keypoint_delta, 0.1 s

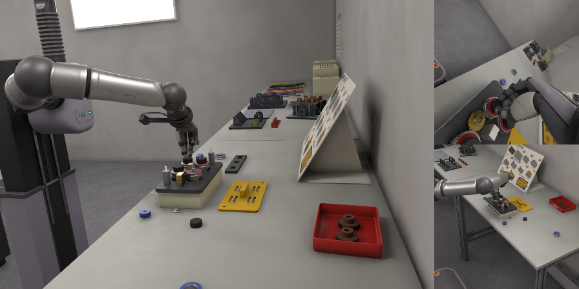R -107 279 977, 2 100 1, 21 -1 98, 9, tips 12 27 105, 20 50 105, 6 46 104, -8 34 55. Base. Camera 380, -2 25 97, 100 8 0

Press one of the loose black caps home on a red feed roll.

R500509498499500509495501492t501508498i500496499m500498500r500500498 B500500500
